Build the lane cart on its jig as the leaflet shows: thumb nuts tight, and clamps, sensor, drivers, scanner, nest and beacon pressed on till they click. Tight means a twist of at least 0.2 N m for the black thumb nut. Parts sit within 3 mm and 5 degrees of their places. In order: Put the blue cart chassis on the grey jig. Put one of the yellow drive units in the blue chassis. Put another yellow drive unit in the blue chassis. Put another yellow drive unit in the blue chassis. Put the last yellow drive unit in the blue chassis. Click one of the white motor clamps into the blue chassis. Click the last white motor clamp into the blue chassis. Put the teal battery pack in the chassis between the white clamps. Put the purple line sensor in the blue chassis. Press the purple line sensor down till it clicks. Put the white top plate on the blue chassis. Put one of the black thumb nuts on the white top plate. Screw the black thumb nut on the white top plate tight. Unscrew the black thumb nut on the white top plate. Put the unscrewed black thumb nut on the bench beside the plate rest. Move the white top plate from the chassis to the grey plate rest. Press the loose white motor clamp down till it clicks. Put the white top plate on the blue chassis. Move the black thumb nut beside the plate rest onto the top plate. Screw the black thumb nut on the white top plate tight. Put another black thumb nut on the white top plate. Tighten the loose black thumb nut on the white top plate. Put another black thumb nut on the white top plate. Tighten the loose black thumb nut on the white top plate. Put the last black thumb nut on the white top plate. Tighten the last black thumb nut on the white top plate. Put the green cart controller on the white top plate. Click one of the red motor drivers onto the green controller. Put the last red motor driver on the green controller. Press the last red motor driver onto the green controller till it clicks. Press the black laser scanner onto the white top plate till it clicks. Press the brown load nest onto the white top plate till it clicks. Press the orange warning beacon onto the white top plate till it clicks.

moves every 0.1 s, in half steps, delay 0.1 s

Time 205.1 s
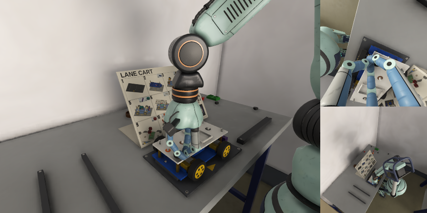C521 R515561341501600500449501586007t500490645i507486642m494495643e582446344

R480502500500574502500
R481502502500556502500t500500501i492514502m503507501
R482502507502536502500t500508496i482509495m512502495
R482502507502528502500t500516490i473504486m522496486
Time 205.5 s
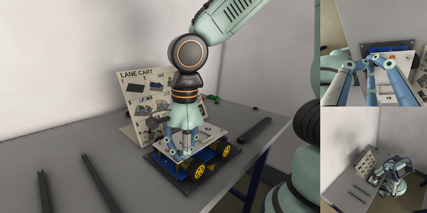C521 R515561340501600499494501600008t500490645i508485643m493495644e582446344

R484504507500526502500t500518488i469502481m526493481
R484504509500524502500
R484502509502524502500t500518489m526493482
R482502511502526502500
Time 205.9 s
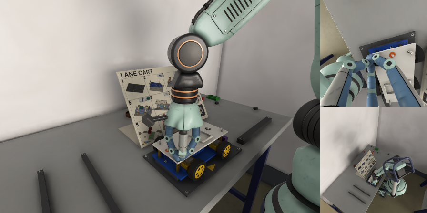C521 R515561340501600499513501599007t500491645i509485643m494496643e582446344

R482502511502526502500
R483502511502526502500
R483504511502524500500
R487504512500526500500i471503483
